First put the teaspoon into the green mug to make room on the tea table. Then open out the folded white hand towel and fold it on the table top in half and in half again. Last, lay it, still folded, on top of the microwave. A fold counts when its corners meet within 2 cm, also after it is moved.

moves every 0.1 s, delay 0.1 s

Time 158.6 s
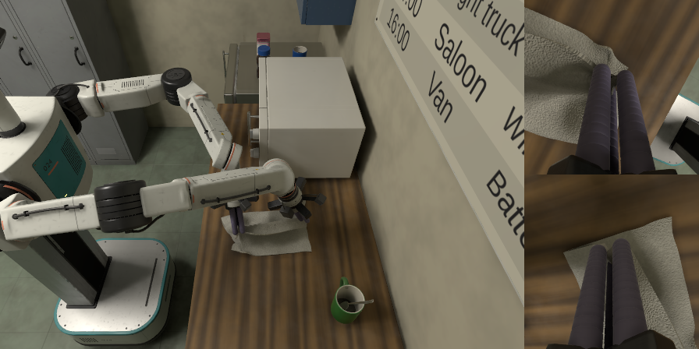C549 R536722400540591508550485415009e424641351 L482720386511586451425475439010e424665501

R493459519506501500500 L492456522e493481517
R493460519506500500500 L493456523501502501500e493483515
R492460520506500500500 L492457524501503501500e492483515
R492461521506501500500 L491457526e491483516
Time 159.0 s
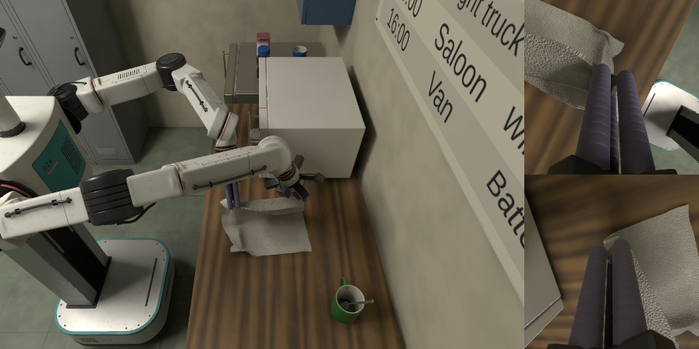C549 R534704408540590515549492413009e421633351 L479700396510586451423475441010e420656510

R491462523506501500500 L490458527500502500500e490485517
R491464523506501500500 L490459528e489485517
R491464524506500500500 L490461530500502501500e488486517
R490465524505500500500 L490462531e488487516
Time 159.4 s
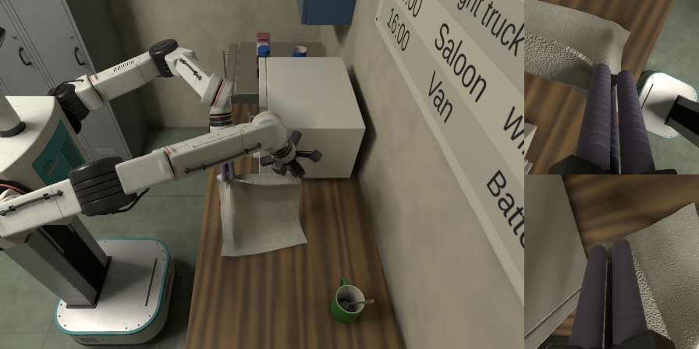C549 R530688419540589523548500412009e419628354 L475682409509586450422475443010e414649519

R490466525505501500500 L490463531501502501500e487487515
R490467526505501500500 L489463532e487487514
R490467525505500500500 L489463532e487488514
R490466525505500500500 L489463531500502501500e487488512
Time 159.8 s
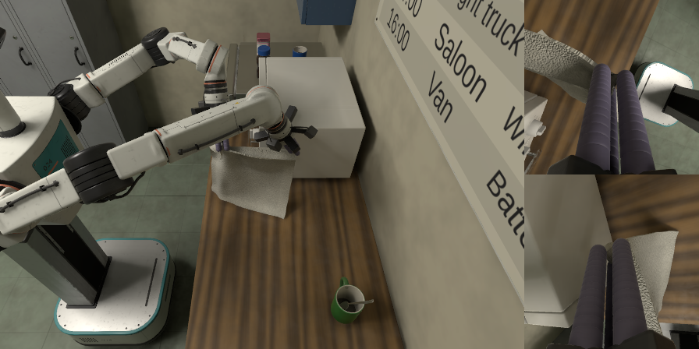C549 R526673430540587529548507412009e416624359 L471666424508586450421475444010e407643527

R491469523505501500500 L489465530e488489510
R493475519504501500500 L492472524501502500500e491492507
R495484511 L494483514
R498503497502500499500 L496502499
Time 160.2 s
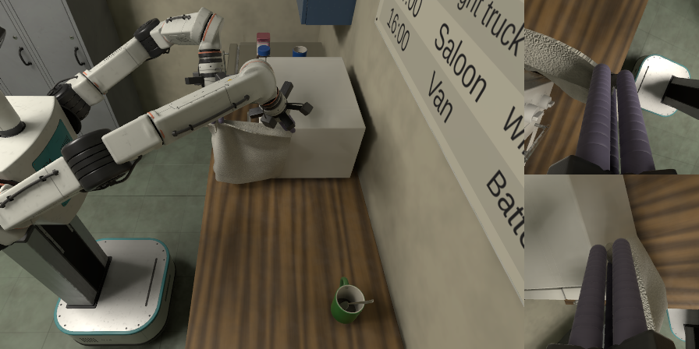C549 R523662439540586532547511412009e415622366 L468654435507586450420475446010e402639532

R500521485 L498520486
R501533473 L499532474
R500538466500500500500e501501474 L499537467e515516490
R499537462e498499475 L498535463e518517486
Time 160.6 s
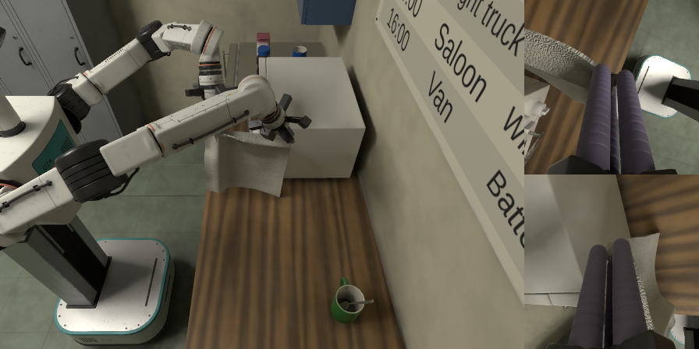C549 R523675430540585534547512412009e415621354 L468666426506587451420475446010e405643530

R499533460e499502473 L497532460e518514481
R499532458 L497531459e518511478
R499533457499500500500 L497533458e518511476
R499535458498500500500 L497534459e518514475
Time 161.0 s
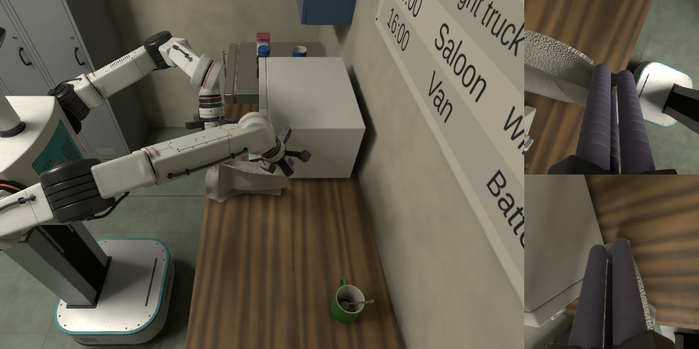C549 R523689413540585533547512412009e414621340 L468681409506587451420475446010e413647521

R499536460497500500500 L497535460e517515475
R499536461497500500500 L497535461e516515474
R499535461497500500500 L496534462e515516473
R499536461496500499500 L495535461e514517472
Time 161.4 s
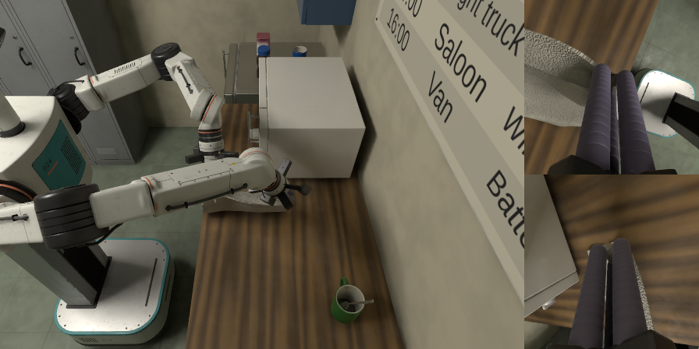C549 R523705396540587530547509412009e413625330 L468696392506587451420475446010e419653510

R498535462496500499500 L496535461e513518471
R498533462495501500500 L495534461e512517469
R498532464493500500500 L495534461e511517467
R498531465492500499500 L494533460499500500500e509518467
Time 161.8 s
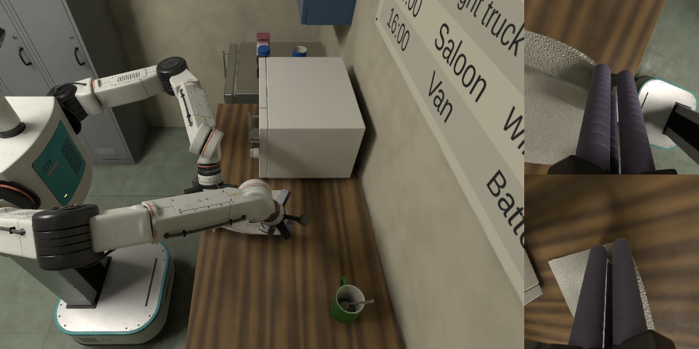C549 R523719380540589523547502412009e413629324 L467711375506587451420475446010e424659497

R498529465491500499500 L493534460e508518464
R498526466491500499500 L494532460e506520464
R499523467492500499500 L494529461e505519461
R499518468492500499500 L494526461e502518463
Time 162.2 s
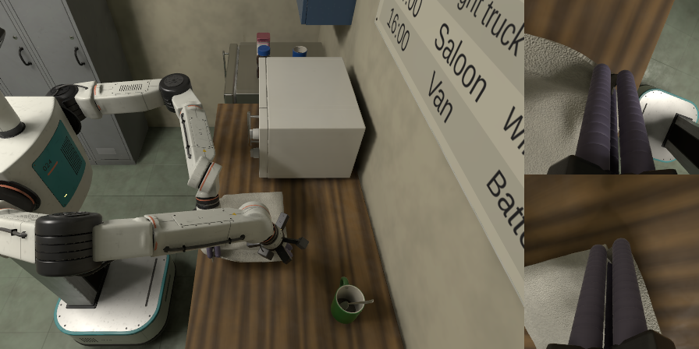C549 R522731365540591513547492412009e414631322 L466726358506587451420475446010e427666481

R500512470491500499500 L495522461e500515461
R501509473492500500500 L495519463e498514462
R502507477493500499500 L496517467e497514464
R504511487495500499500 L498518480e497515477
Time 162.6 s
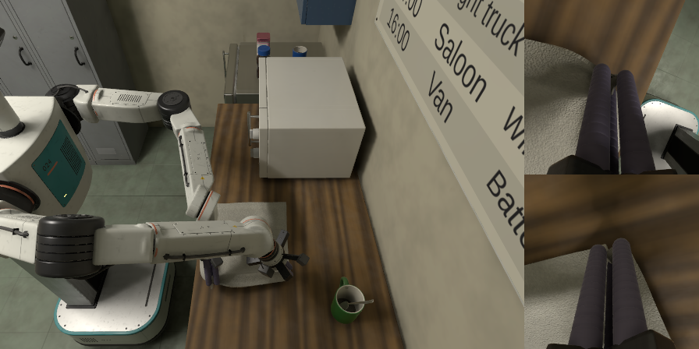C549 R522736353540591503547482414009e414632322 L466735342506587451420475446010e427671465

R506517498 L501519494e498516490
R508517504 L502518502e499516495
R507516505499500498516 L500517502499500501516
R505508499 L495509498
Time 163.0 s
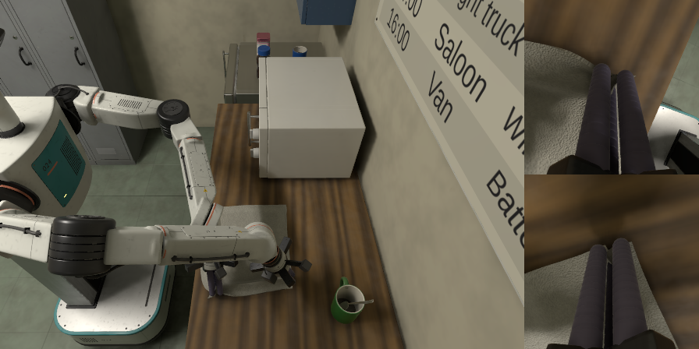C549 R525744353540592501547480414012e417636325 L468742341506587450420475446010e426676464

R504501492500500499530 L490503494500500500532
R502500489 L490499492
R502501488500500500517 L492500492501500500517
R503500488 L492499492
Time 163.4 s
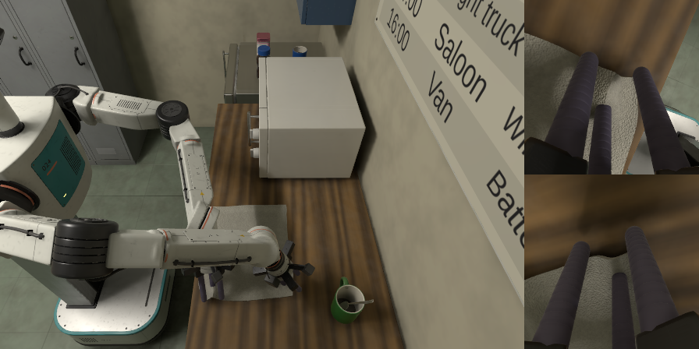C549 R527743349541591501547480414056e417638323 L465742338506587451420475446056e426675461

R502501490 L492500493
R501501494 L494500495
R499501497
hold
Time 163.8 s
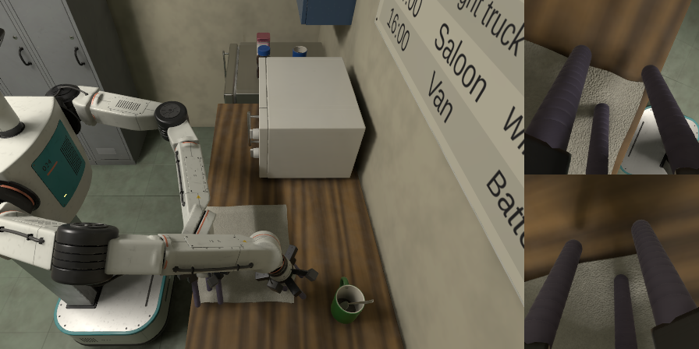C549 R528743347541591501547480414057e417639322 L463742336506587451420475445058e426675459

hold
R498489500 L498489500500500501500
R498477501499500501500 L498477502502499501500e500490496
R497469508499500502500 L497469511505496502500
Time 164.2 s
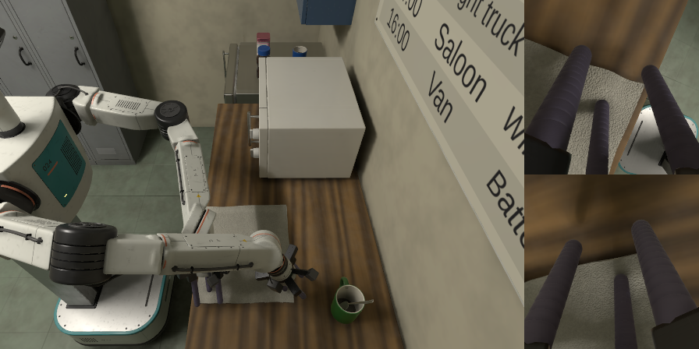C549 R528738346540591501547480414057e416637322 L463738336506588452421475445058e426672459

R496469517500500503503 L494470521508494504503
R497479526500500504500 L493481532510492505500e500477509
R497494533500500505504 L492495540512492505500e501485511
R498501535500500504500 L493502543512492506500
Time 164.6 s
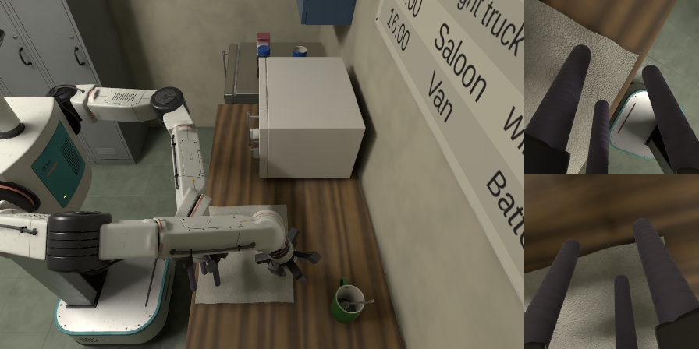C549 R527729357535594501548483414062e417634328 L460729349505594466429479433061e426661464

R497501534500500504500 L492503543512491506500
R497499534500500504500 L491501543513491506500e499486511
R496499534500500504503 L489501543513492506504e499488509
R496500534500500505500 L490502544513491506500e498486509
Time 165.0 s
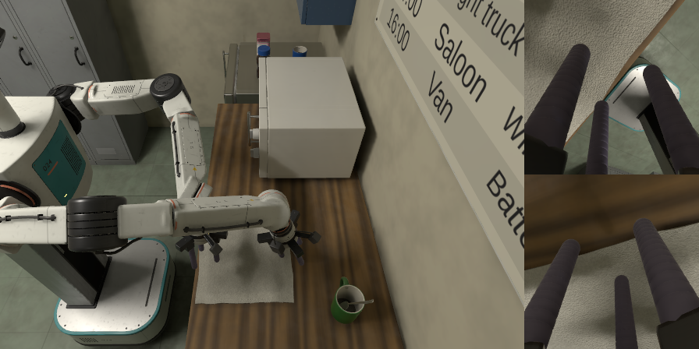C549 R526730372529596501549486414065e421636338 L457730368499599484440487421065e426653470

R497499533500500504500 L491501542513491506500e498489508
R498500527500500503500 L493501535511493505500
R498500519500500502500 L494501525508496504500
R498499510500500501500 L496500513504498502500
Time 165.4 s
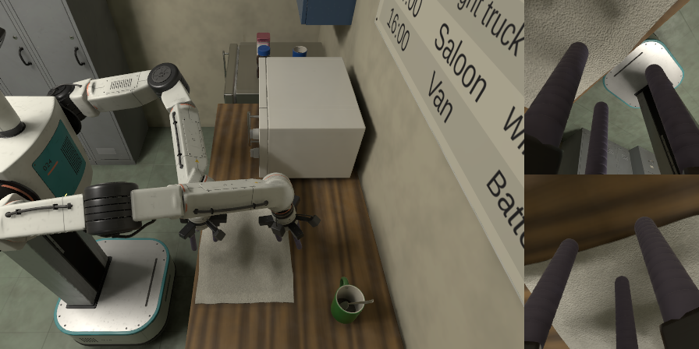C549 R526731383523597501549489414065e423639347 L454731383493600499450495414065e425648474

hold
hold
hold
hold
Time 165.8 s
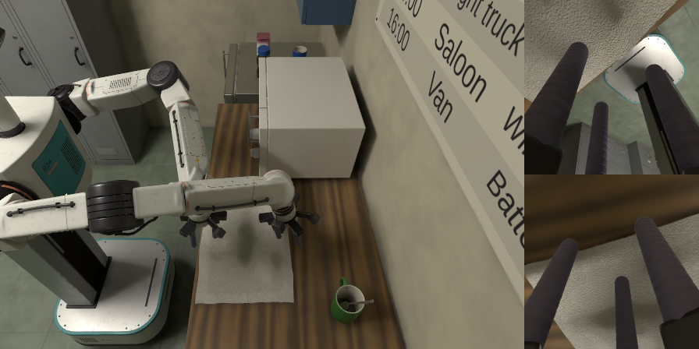C549 R526731384523597501549489414065e423639348 L453731383493600500450496413065e425647474

hold
hold
L500500502
hold
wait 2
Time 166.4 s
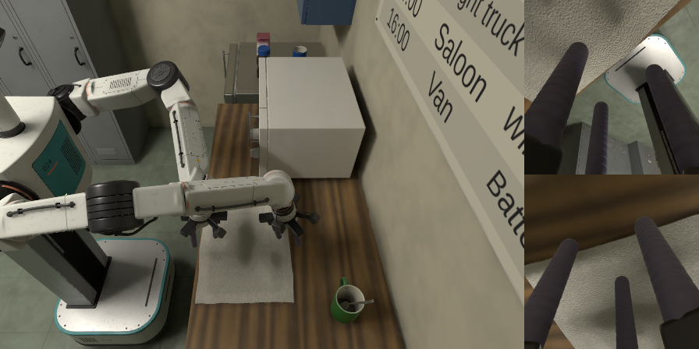C549 R526731384523597501549489414065e423639348 L454732384493600500450496413065e425648474

R496509499 L494509498500499500500
R494520497499499500500 L490520495
R494524496499499501500 L491524495e503515494
R497521498 L495521497500499499500e503515496
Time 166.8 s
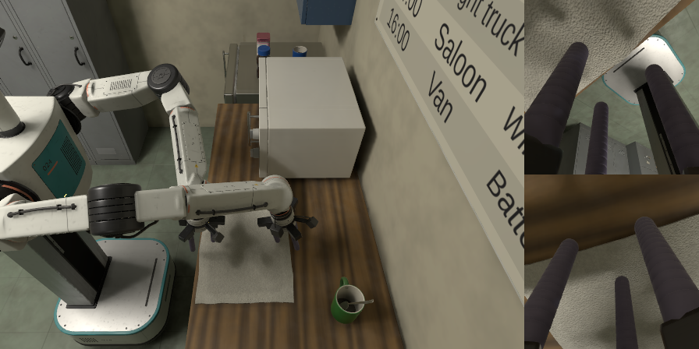C549 R524738383522597500550489414065e424642347 L451739382492600500451496413065e425651473

R498517500 L497518499e503515496
R497514501500500500492 L498515501500500500491
R497507501 L500508501
R496503501500500500490 L501503501500500500490
